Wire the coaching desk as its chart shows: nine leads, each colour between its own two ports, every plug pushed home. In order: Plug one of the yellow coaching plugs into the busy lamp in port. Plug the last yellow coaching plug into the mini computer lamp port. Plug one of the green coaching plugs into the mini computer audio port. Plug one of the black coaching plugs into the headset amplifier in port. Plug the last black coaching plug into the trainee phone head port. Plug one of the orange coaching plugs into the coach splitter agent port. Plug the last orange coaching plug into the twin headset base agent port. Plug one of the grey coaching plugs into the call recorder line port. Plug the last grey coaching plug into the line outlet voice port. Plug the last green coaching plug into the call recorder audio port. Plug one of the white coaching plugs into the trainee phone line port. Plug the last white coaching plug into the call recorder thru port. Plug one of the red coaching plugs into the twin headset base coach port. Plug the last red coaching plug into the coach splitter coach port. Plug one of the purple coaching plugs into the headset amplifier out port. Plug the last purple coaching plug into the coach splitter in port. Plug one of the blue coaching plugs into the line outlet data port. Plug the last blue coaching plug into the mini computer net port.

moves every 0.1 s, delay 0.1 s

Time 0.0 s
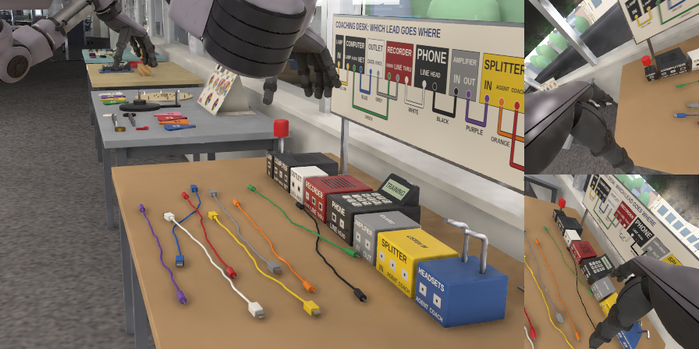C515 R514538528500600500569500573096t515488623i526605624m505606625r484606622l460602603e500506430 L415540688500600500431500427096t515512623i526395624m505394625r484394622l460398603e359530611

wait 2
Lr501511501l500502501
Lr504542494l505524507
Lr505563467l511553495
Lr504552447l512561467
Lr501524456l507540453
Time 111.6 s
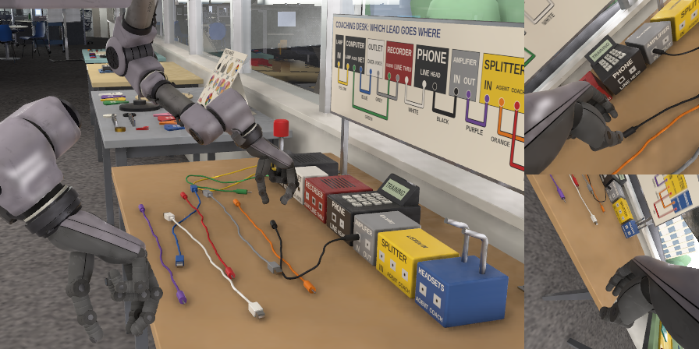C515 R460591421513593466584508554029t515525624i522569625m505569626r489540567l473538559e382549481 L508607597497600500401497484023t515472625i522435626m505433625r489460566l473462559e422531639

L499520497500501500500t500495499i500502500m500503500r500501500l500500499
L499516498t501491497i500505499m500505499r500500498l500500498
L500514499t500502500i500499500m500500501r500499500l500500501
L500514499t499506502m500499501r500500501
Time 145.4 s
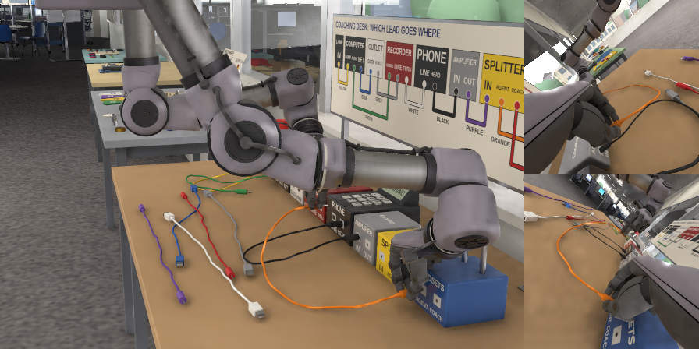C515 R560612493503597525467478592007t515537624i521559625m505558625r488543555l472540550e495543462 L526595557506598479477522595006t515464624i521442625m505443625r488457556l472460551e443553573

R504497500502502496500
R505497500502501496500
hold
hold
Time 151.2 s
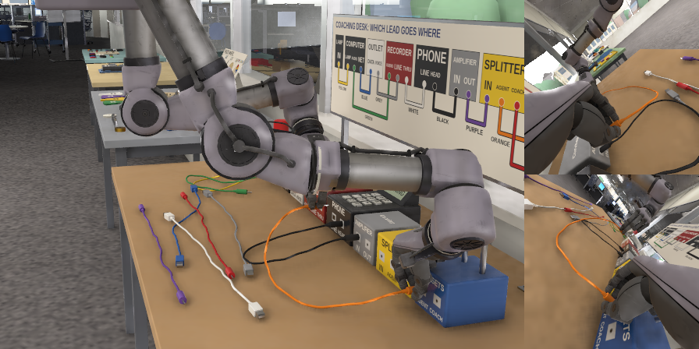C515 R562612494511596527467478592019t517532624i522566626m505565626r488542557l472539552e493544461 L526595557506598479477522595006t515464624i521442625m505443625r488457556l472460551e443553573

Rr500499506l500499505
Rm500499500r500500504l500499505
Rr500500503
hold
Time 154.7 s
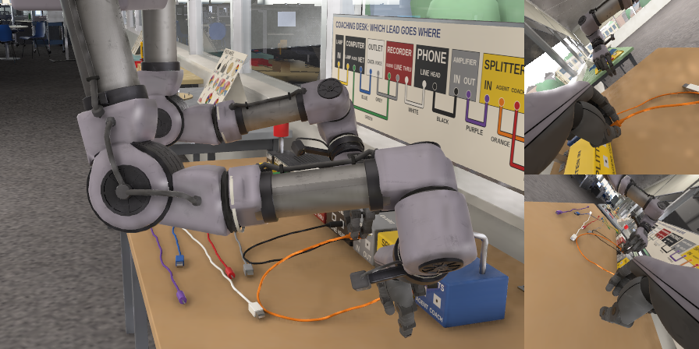C515 R546599444516596524486478597029t515525625i522569626m505569626r489540566l473538559e468550425 L541595515506597478476523594006t515464624i521442625m505443625r488457556l472460551e456553546

hold
hold
hold
hold
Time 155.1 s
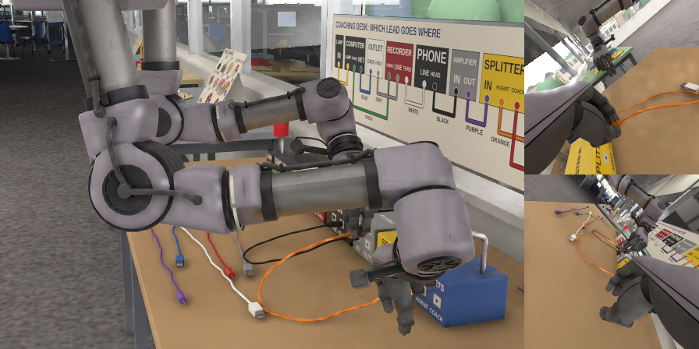C515 R547599446516596525486478596029t515525625i522569626m505569626r489540566l473538559e468550426 L541595516506597478476523594006t515464624i521442625m505443625r488457556l472460551e455553547

hold
hold
hold
L500504500500500499500
L500509500500501498500
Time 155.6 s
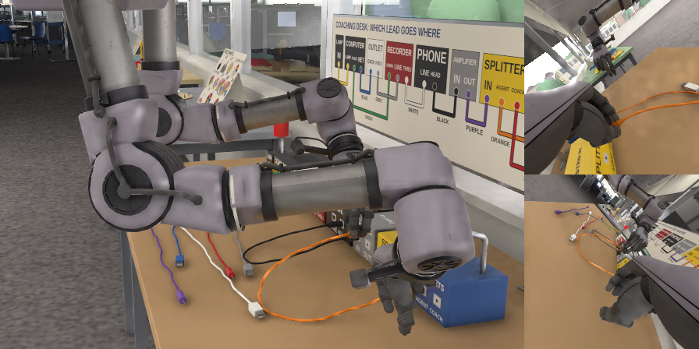C515 R547599446516596525486478596029t515525625i522569626m505569626r489540566l473538559e468550426 L541596516507597478476523594006t515464624i521442625m505443625r488457556l472460551e455553547

L500516500501501497500
L502523500502501496500
L506529500502502495500
L511529501501502495500
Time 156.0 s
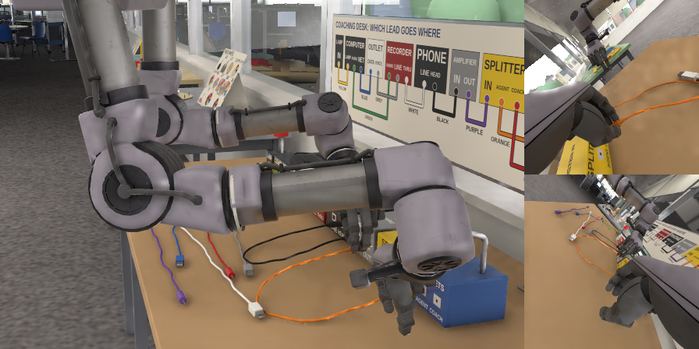C515 R547599446516596525486478596029t515525625i522569626m505569626r489540566l473538559e468550426 L542603516511597480478522595006t515464624i521442625m505443625r488457556l472460551e455553546

L514523504501501497500
L515513504
L514506503
L511503503
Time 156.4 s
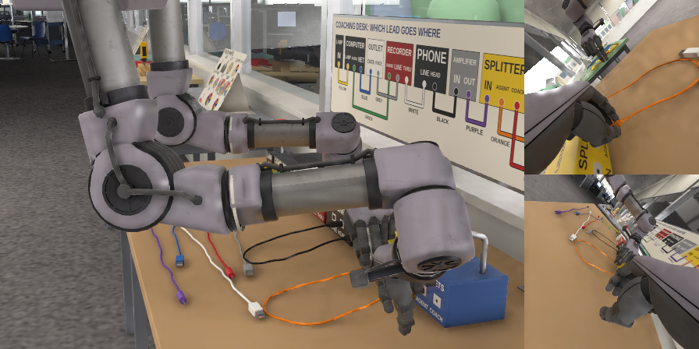C515 R547599446516596525486478596029t515525625i522569626m505569626r489540566l473538559e468550426 L548612518514597480481522596006t515464624i521442625m505443625r488457556l472460551e461553548

L507501503
L505500502
L504500501500500499500
L504500501
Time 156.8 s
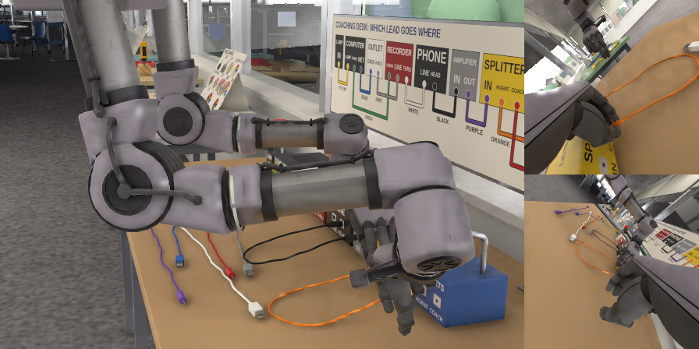C515 R547599446516596525486478596029t515525625i522569626m505569626r489540566l473538559e468550426 L551612519514597481481522596006t515464624i521442625m505443625r488457556l472460551e464552549

L504499501
L503499501500499499500
L503499501501498497500t501479492m500509496
L502498501501498496500
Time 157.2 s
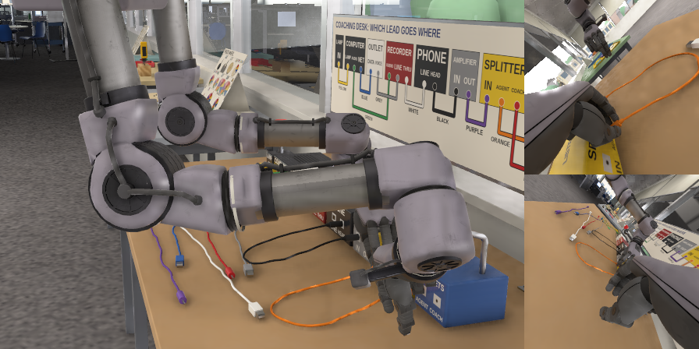C515 R547599446516596525486478596029t515525625i522569626m505569626r489540566l473538559e468550426 L552612519516597481480522595006t516464624i521442625m505444625r488457556l472460551e465552549

L503498501500498496500
L505498501500499496500
L504498501501500497500
hold
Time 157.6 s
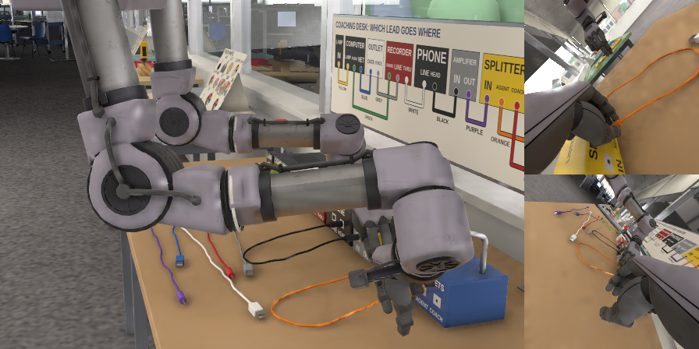C515 R546599446516596525486478596029t515525625i522569626m505569626r489540566l473538559e468550426 L553612519521596482480523595006t516464624i521442625m505444625r488457556l472460551e463553549

hold
hold
L506498502500501499500t502471487i499517492m500513493
L509498503500503499500t503470486i499518492m500514493
Lt503469486i498519492m500515493
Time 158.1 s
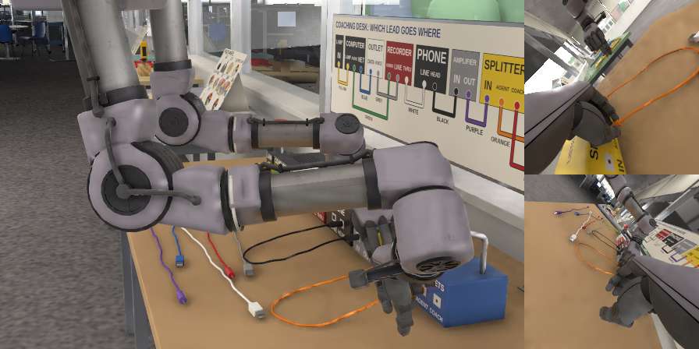C515 R546599446516596525486478596029t515525625i522569626m505569626r489540566l473538559e468550426 L553612519521596482480522595006t515464624i521442625m505444625r488457556l472460551e463553549

Lm500514493
L504498500500498499500
L502498500500497499500t501476490i499515494m500511494
Lt500492497i500505498m500504498
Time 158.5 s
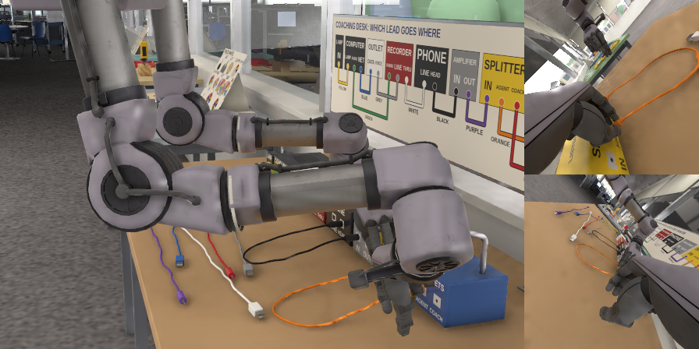C515 R546599446516596525486478596029t515525625i522569626m505569626r489540566l473538559e468550426 L553612520521596482481522596005t516464624i521443625m505444625r488457556l472460551e463553549

L502499500t500501500i500499500m500499500
hold
Li500499500m500499500
Lt500500499i500499500m500499500
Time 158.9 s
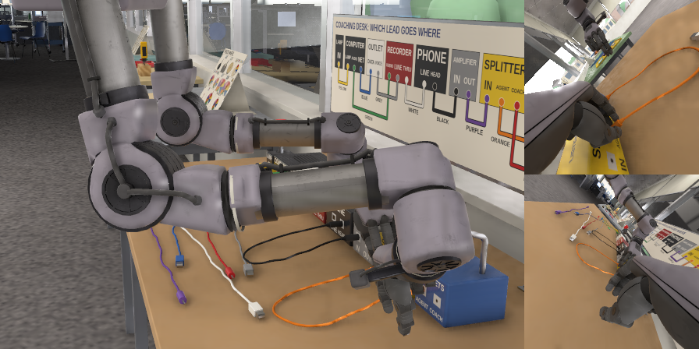C515 R546599446516596525486478596029t515525625i522569626m505569626r489540566l473538559e468550426 L554611520522596482480523595009t516466624i521441626m505443626r488457556l472460551e463553549

Lt500502500i500497500m500497500
Lt500504500i500496500m500496500
Lt500504500i500497500
Lt500502500i500499500r500500501l500500501
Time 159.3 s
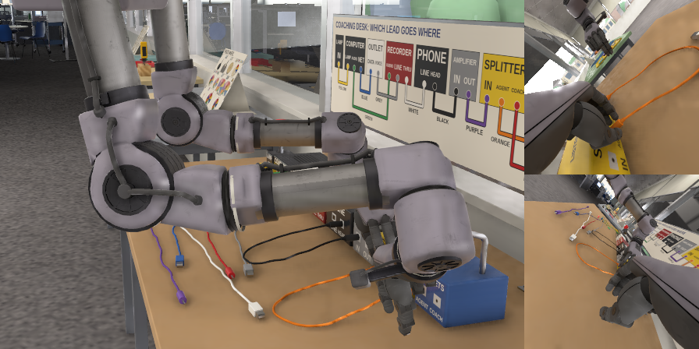C515 R547599446516596525486478596029t515525625i522569626m505569626r489540566l473538559e468550426 L554611520522596482480523595016t516469624i522437625m505439626r488457556l472460551e463553549

L499500500500499500500t499500500m500498500r500501505l500501504
L497502499500497499500r500503506
L494504498501495499500r500503507l500501504
L495504499501496499500r500501505l500501504
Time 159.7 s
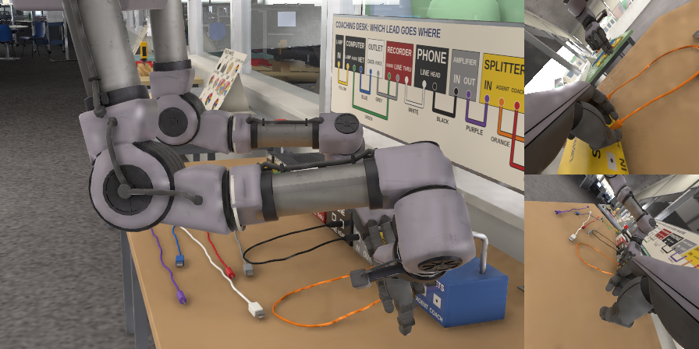C515 R547599446516596525486478596029t515525625i522569626m505569626r489540566l473538559e468550426 L553612519523596483477523595017t515470624i522437625m505437626r489460561l472461555e462553549

L498501499r500500504
Ll500501503
Lt500498500i500502500m500503500l500501502
Lt500495500i499505500m500506500r500500501
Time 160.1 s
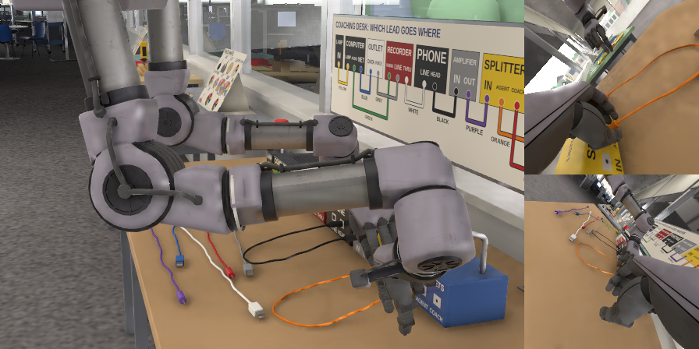C515 R547599446516596525486478596029t515525625i522569626m505569626r489540566l473538559e468550426 L552612519524596484475522594017t515470624i522437625m505437626r489460565l473462559e459553548

Li499506500
Lt500496500i499506500m500506500
Lt500499500i500502500m500502499
Lt501487495i500506497m500507496r500500499l500500499
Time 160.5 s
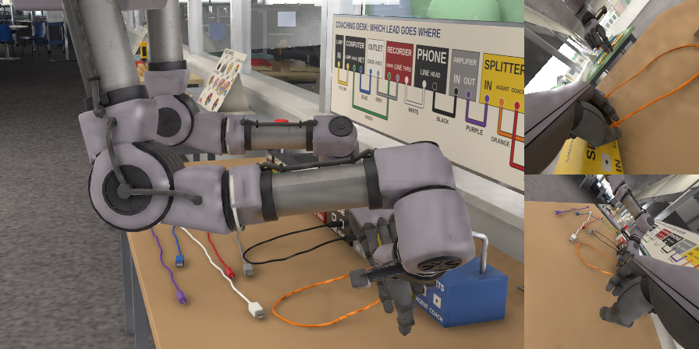C515 R547599446516596525486478596029t515525625i522569626m505569626r489540566l473538559e468550426 L552612519524596484475522594010t515467625i521442626m505442627r489460566l473462559e459553548

Lt503474489i499512494m500512493r500500497l500500497
Lt504466484i499516493m500516491
Lt504468485r500500497
Li499516493r500500497l500500498
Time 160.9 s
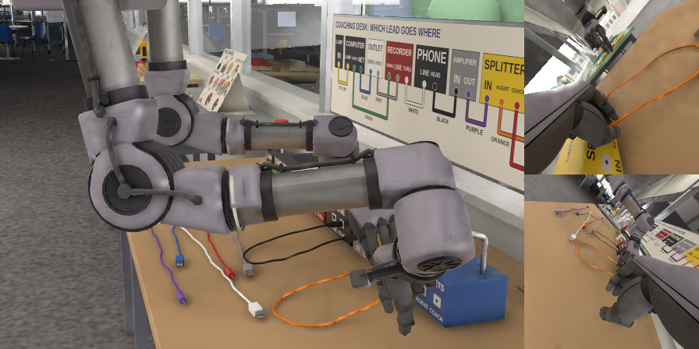C515 R547599446516596525486478596029t515525625i522569626m505569626r489540566l473538559e468550426 L552613519524596484475522594006t515464624i521443625m505443625r489460564l473462557e459553548

Lt505470486l500500498
Lr500500497l500500498
Lr500500497l500500498
L501500501
L504499503500502500500r500499497l500499498
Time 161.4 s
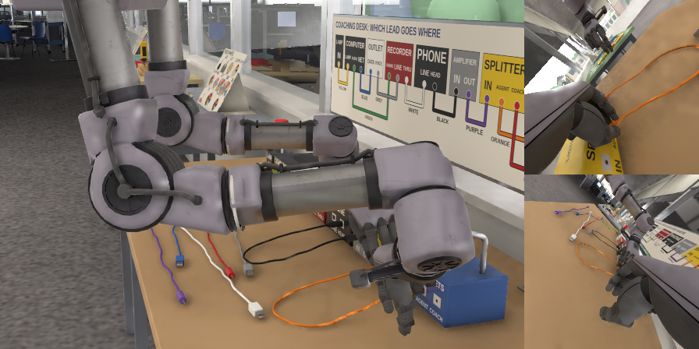C515 R547599446516596525486478596029t515525625i522569626m505569626r489540566l473538559e468550426 L552613519524596484475522594006t515464624i521443625m505443625r489460559l473462554e459553548

L507499504500504500500
L510498505500505500500
L512498506500505499500i499517493r500499499l500499499
L512498506500504499500
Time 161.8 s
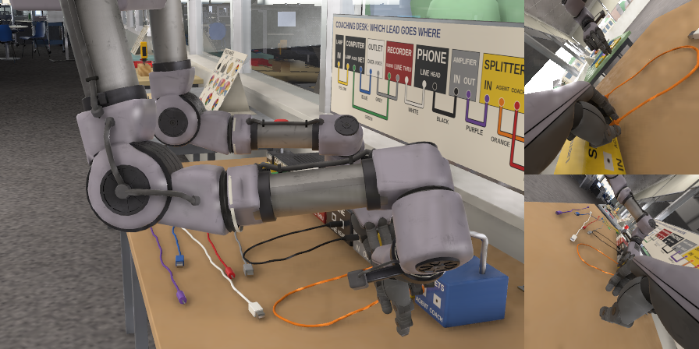C515 R546599445516596524486478596029t515525625i522569626m505569626r489540566l473538559e468550425 L553613519522596482481522596006t516463624i521442625m505443625r488459557l473461552e463553549

L513498506501503499500
Lt502471486i498518492r500499499l500499499
L510499504
hold
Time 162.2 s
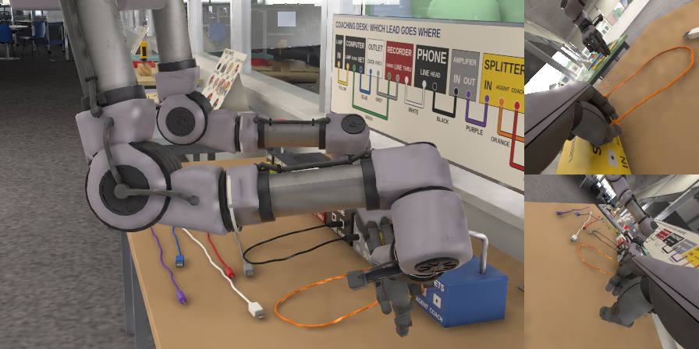C515 R546599445516596524486478596029t515525625i522569626m505569626r489540566l473538559e468550425 L554612520522596481485522596006t517463624i521441625m505443625r488458556l472460551e466552551

hold
L505499502500495499500
L501499500500491499500t501477490i499514495m500512494
L501499500t501492497i500504498m500504498
Lt501500500i500499500m500501500
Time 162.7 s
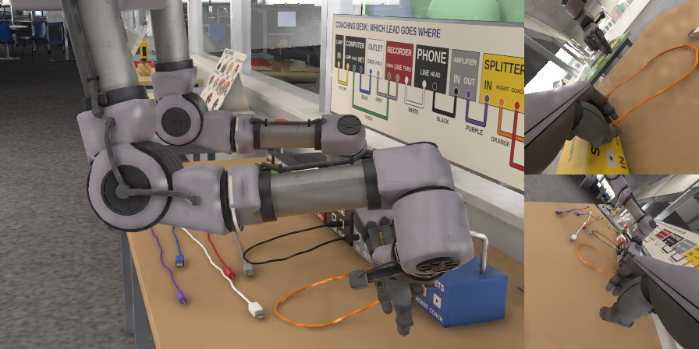C515 R546599446516596525486478596029t515525625i522569626m505569626r489540566l473538559e468550426 L554612520523596482479523595006t516463624i521442625m505442625r488457555l472460551e463553550

Lt501500500m500500499
Lt501500500i500499500m500500499
L501499501500499500500t500500499i500499500m500499499
Lt500502500i500497500m500497500
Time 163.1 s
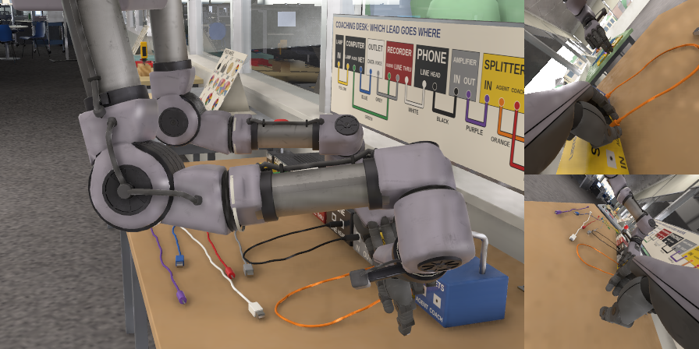C515 R547599446516596525486478596029t515525625i522569626m505569626r489540566l473538559e468550426 L554612520524596483478523595010t517466624i522440626m505441625r488457555l472460551e462553549

L500500500t499507500i501494500m500493500r500501503l500501502
Lt499508500m500493500r500501505l500501504
Lt499505500r500500507l500501504
Lt499502500r500501506l500501505
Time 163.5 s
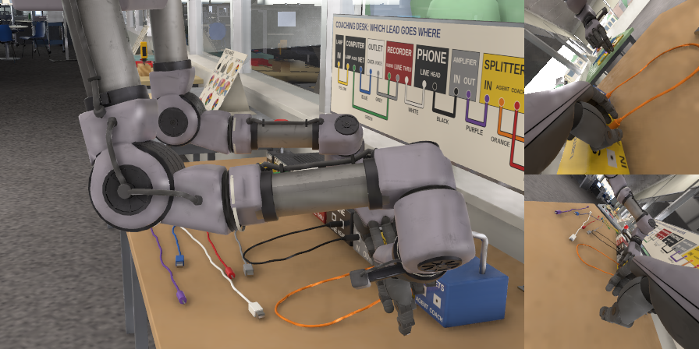C515 R547599446516596525486478596029t515525625i522569626m505569626r489540566l473538559e468550426 L554612520524596483477523595021t516471624i522435625m505435625r488458558l472461553e462553549

Lr500501505l500501504
Lr500502504l500501504
hold
hold
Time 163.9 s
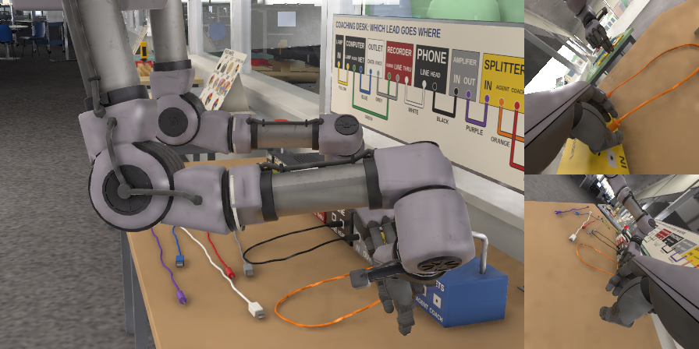C515 R547599446516596525486478596029t515525625i522569626m505569626r489540566l473538559e468550426 L554612520524596483477523595025t515473624i522433625m505433625r489460565l473462559e462553549

L498498499t500502501i500498500m500498501
L495494498
L490488497m500499500
L486484497
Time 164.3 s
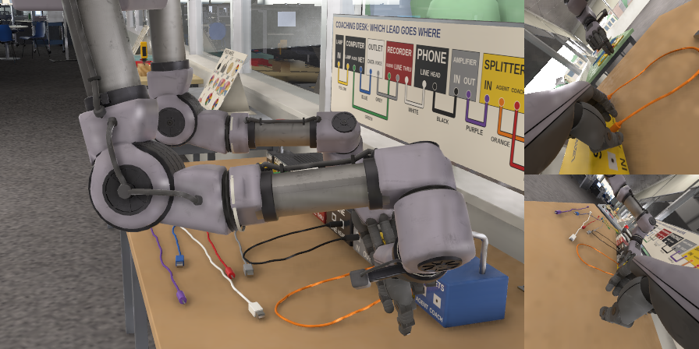C515 R547599446516596525486478596029t515525625i522569626m505569626r489540566l473538559e468550426 L552609519524596483477522595029t515475625i522432626m505431626r489460566l473462559e459553548

L480481497
L478480498
L481483498
L487488499
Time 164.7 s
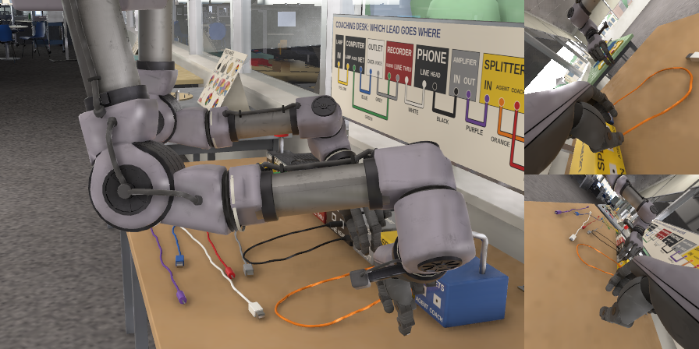C515 R546599446516596525486477596029t515525625i522569626m505569626r489540566l473538559e468550425 L544601518524596483477522595029t515475625i522431626m505432625r489460566l473462559e450552546

L492493499
L495496500
hold
L500500500
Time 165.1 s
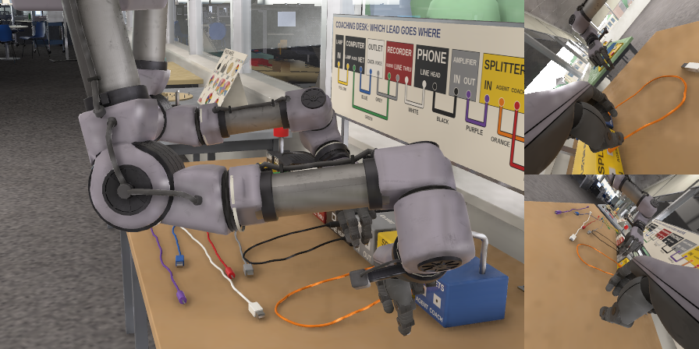C515 R546599446516596525486478596029t515525625i522569626m505569626r489540566l473538559e468550426 L541599518524596483477522595029t515475625i522431626m505432625r489460566l473462559e448552546

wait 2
B499501500
B496503502
B490507505
B483511509
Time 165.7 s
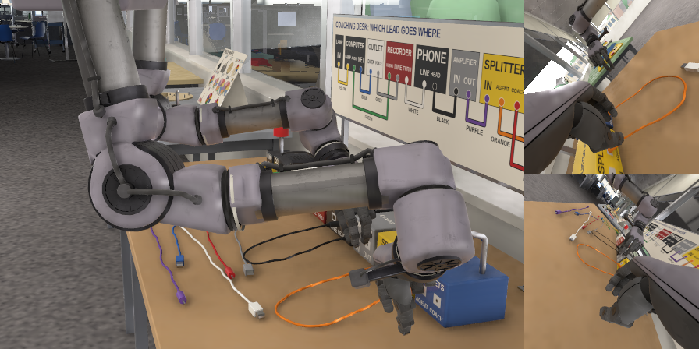C515 R546599446516596525486478596029t515525625i522569626m505569626r489540566l473538559e467550426 L541599519524596483477523595029t515475625i522431626m505432625r489460566l473462559e447552546

B475516513
B468521517
B462525520
B456528523
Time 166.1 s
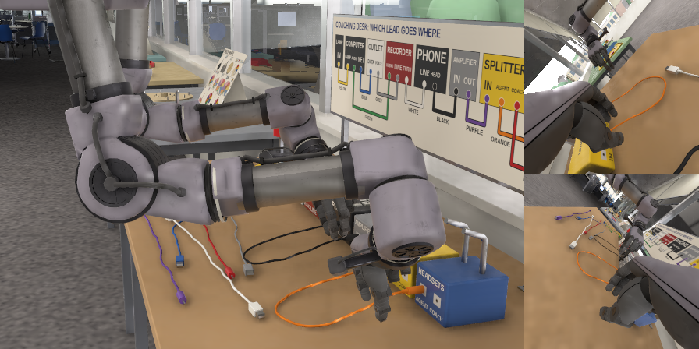C515 R539599457515596525482478596029t515525625i522569626m505569626r489540566l473538559e461550434 L531599529525596484474523594029t515475625i522431626m505432625r489460566l473462559e436552553

B452531525
B449533527
B445535529
B442536531
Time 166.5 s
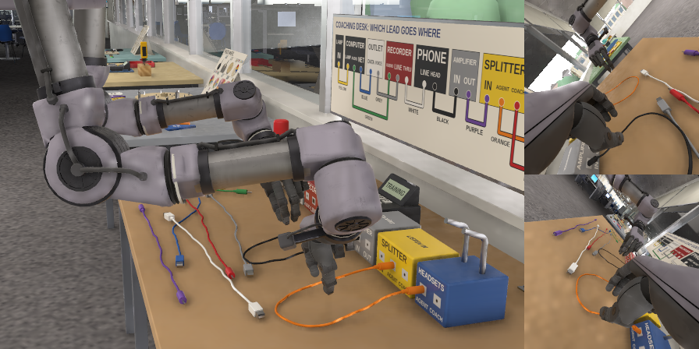C515 R519599482513596526474478594029t515525625i522569626m505569626r489540566l473538559e441550454 L505599553526596486466523591029t515475625i522431626m505432625r489460566l473462559e405552571

B441537531
B441538531
B441538531
B442537531
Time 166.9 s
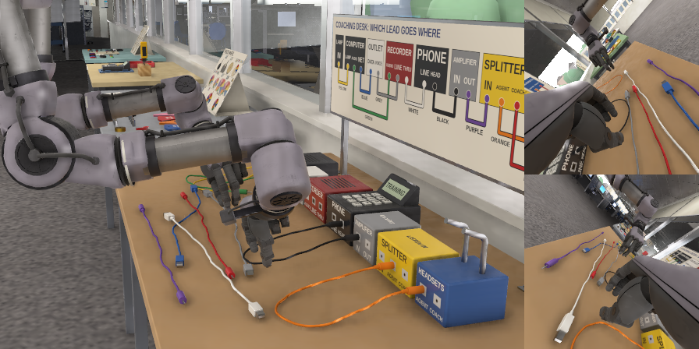C515 R498599504511596527467478592029t515525625i522569626m505569626r489540566l473538559e425550468 L479599573527596488458523588029t515475625i522431626m505432625r489460566l473462559e381552581

B444536530
B447534528
B451531525
B456528523
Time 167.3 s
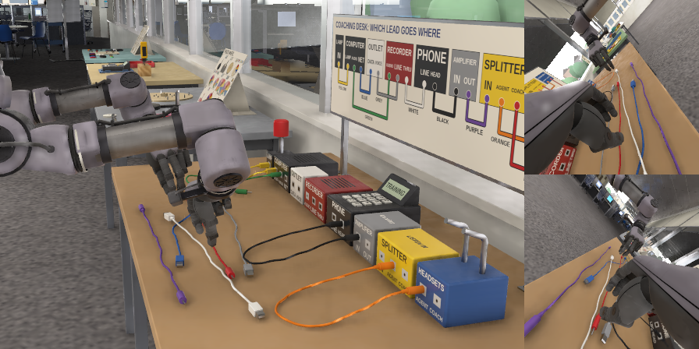C515 R474599526508596528459478588029t515525625i522569626m505569626r489540566l473538559e405550483 L448599593528596491451523584029t515475625i522431626m505432625r489460566l473462559e350552592

B461525520
B467521517
B474517514
B481513510
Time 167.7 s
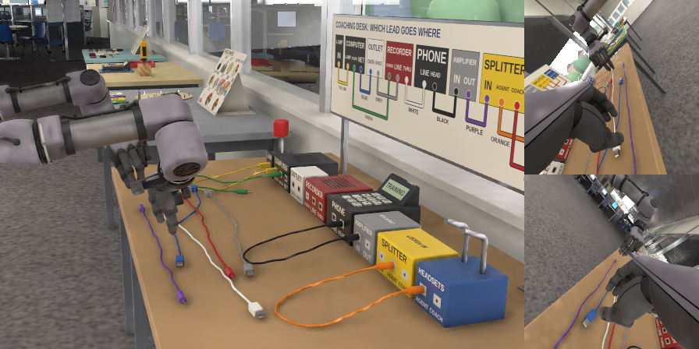C515 R455599539506596529453478586029t515525625i522569626m505569626r489540566l473538559e389550493 L425599605528596492446522581029t515475625i522431626m505432625r489460566l473462559e328552598

B488508507
hold
hold
hold
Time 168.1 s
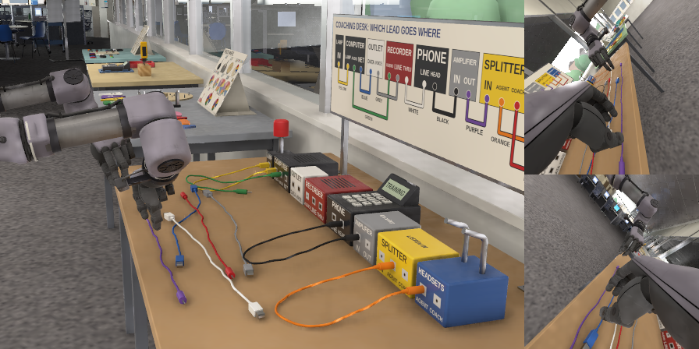C515 R449599544506596529451478584029t515525625i522569626m505569626r489540566l473538559e384550496 L417599609528596493444523580029t515475625i522431626m505432625r489460566l473462559e320552600

hold
hold
hold
hold
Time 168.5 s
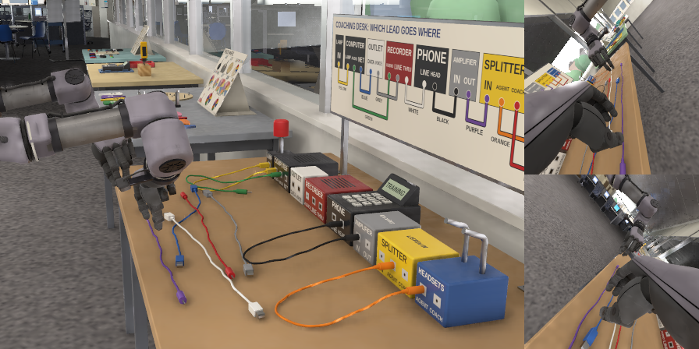C515 R450599543506596529451478584029t515525625i522569626m505569626r489540566l473538559e384550495 L418599609529596493444523580029t515475625i522431626m505432625r489460566l473462559e321552600

R501500500499501501500 L501500502500499501500
R503500500497503501500 L502500504500498502500
R506500500495506502500 L504500507501496503500
R507500499494508503500 L505500510501494504500
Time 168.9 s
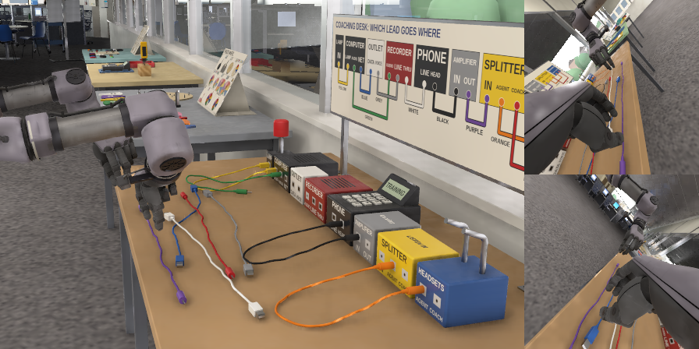C515 R451599543506596526454479587029t515525625i522569626m505569626r489540566l473538559e384550496 L418599610527596494442521578029t515475625i522431626m505432625r489460566l473462559e321552600

R509500499492511504500 L507501511501492505500
R511501499490514505500 L509501514501491506500
R512501499490515505500 L510501515501490506500
R512501499491515505500 L511501515501490506500
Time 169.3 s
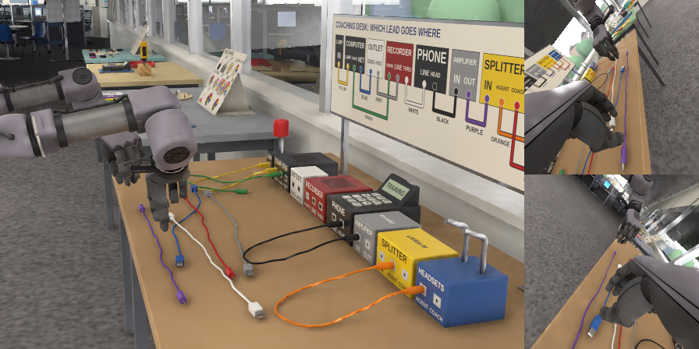C515 R454600542502599513472488595029t515525625i522569626m505569626r489540566l473538559e385549499 L422600615520598498431515571029t515475625i522431626m505432625r489460566l473462559e325552601

R512501498491516504500 L511501514501489506500
R512501498491516504500 L511500514502489506500
R512501498491516503500 L511501514502489506500
R512501499492516503500 L512501513501489505500
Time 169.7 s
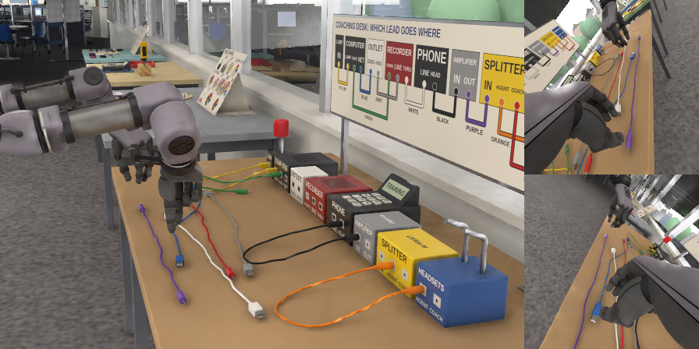C515 R460600541496600498498502600029t515525625i522569626m505569626r489540566l473538559e387549505 L426600623509600502418506557029t515475625i522431626m505432625r489460566l473462559e332552602

R512501499493517502500 L512501514501488505500
R513501498493517502500 L512501514501488505500
R512502497493517502500 L512501513502488505500
R512502498493517501500 L513501513502488505500
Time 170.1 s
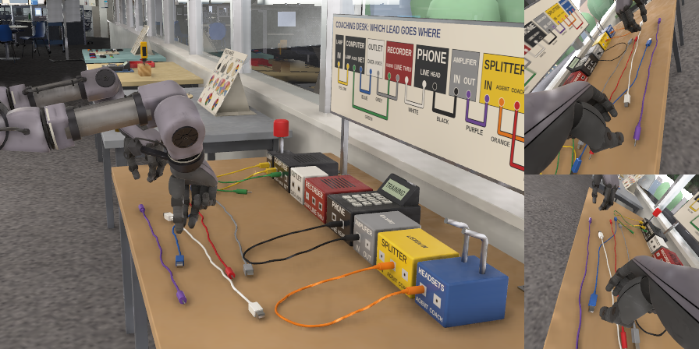C515 R465601540492599490520511597029t515525625i522569626m505569626r489540566l473538559e388548508 L431601628502600504410500544029t515475625i522431626m505432625r489460566l473462559e337552603

R513501498493518500500 L513501513502488504500
R513501498494518500500 L514501513502488503500
R513501497494518500500 L514501513502488503500
R513502496495518499500 L514501513502487503500
